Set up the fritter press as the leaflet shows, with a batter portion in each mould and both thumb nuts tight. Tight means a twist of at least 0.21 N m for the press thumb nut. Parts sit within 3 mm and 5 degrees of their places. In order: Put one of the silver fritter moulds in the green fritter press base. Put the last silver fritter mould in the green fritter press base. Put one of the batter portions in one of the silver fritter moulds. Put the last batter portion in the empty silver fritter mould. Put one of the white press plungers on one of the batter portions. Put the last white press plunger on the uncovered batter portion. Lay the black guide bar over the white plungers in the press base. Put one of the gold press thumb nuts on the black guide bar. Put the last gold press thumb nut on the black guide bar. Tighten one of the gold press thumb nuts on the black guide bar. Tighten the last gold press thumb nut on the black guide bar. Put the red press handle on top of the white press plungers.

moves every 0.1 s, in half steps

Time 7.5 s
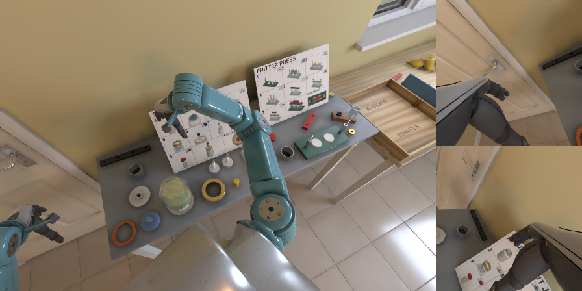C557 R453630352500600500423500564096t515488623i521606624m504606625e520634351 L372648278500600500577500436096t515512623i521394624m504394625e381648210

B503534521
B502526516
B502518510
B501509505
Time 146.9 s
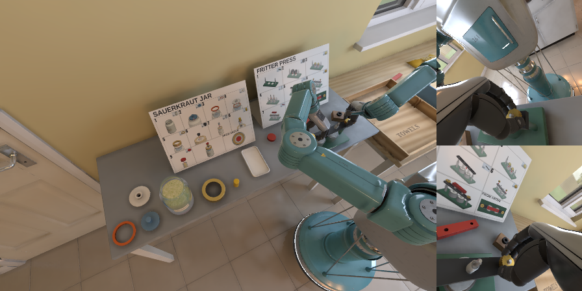C557 R638682398500600501527499596019t512530623i522560625m504567625e695612401 L594682377500600499415500552017t522471623i522438625m504439625e552627328

Lt490473489
Rt513528489m500487495 L503500499500504500500
L503500499500518500500t489473489e511494514
Re500496500 L503500499500534500500
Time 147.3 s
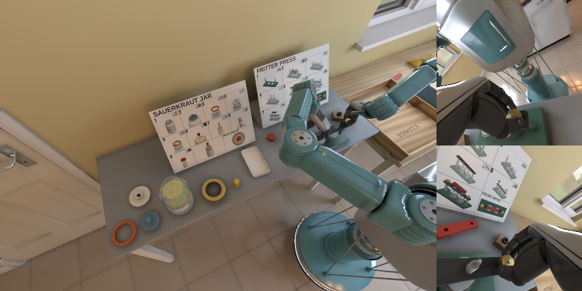C557 R638682398499600501527499596019t514530624i522560625m504567625e695612402 L594682377500600499419500559017t522471623i522438625m504439625e553627329

L504500500500530500500
Lt487473489
hold
hold
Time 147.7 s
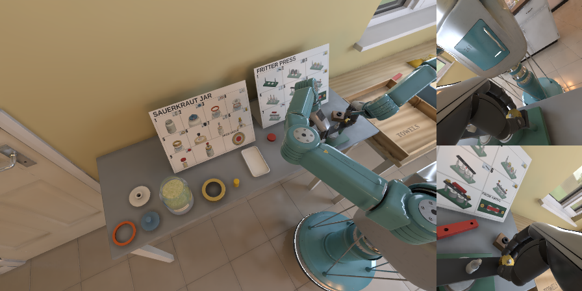C557 R638682398499600501527499596019t514530624i522560625m504567625e695612401 L594682377500600499425501566017t522471623i521438625m504439625e555627331

L504500502500522500500
L502500501500538500500t485473489
Rt513528488 L504500500500530500500
hold
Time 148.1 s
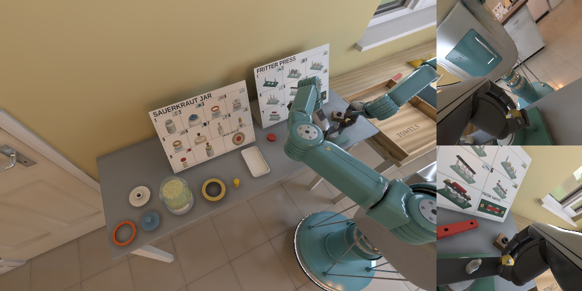C557 R638682398499600501527499596019t515530624i522560625m504567625e695612401 L594682377500600499437501578017t522470624i521438625m504439625e557627334

hold
Rt509522493i498487495m500490497 Lt493480493i499513495m501507497
Rt494500500i500498499m500498499 Lt496493498i500504499m500503499
Rt491480507i501506502m500506502 Lt500501500i500499500m500500499
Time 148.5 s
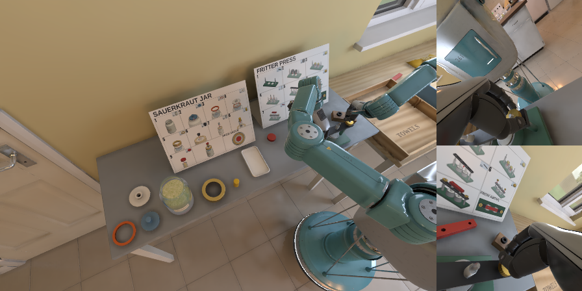C557 R639682399500600501529499596000t526548617i521556623m504562624e695612402 L594682377500600499438501578018t523471624i521438625m504438625e558627334

R503500495498500499500t491479507i501507502m500507502 Lt499501500i500499500m500499500
Rt491481505i501506501m500506501 Lt499501500i500498500m500498500
Rt491484504i501505500m500504500 Lt498502500i500497500m500497500
Rt490481503i500508500m500506500 Lt497505500i500494500m500492500
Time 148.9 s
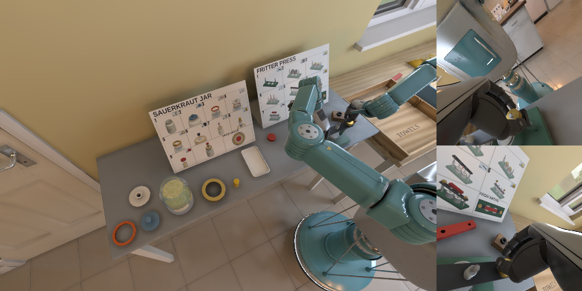C557 R638681399499600501529499596015t524537621i522564625m504570625e695611401 L594682377500600499438501579024t523474624i521435625m504436625e558627334

Rt487473503i500514500m500511500 L500500500t494512500i500489500m500487500
Rt485470502i499512500m500508500 Lt492513500i500490500
Rm500503500 Lt495506500
Rt500499500 Li500497500
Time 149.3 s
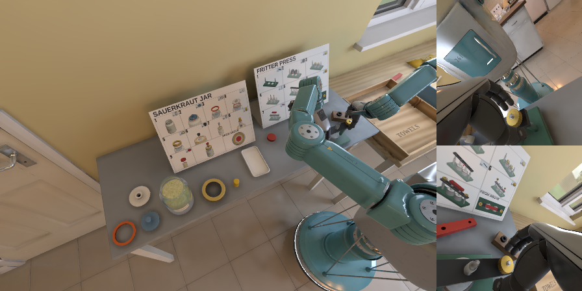C557 R639682398500600500529500596055t510508623i522577625m504578625e695612401 L595682377500600499438501579047t516485624i521424625m504424625e558627334

Rt504507501 Lm500499501
Lt499499501
hold
Rt501502500
Lt500499500
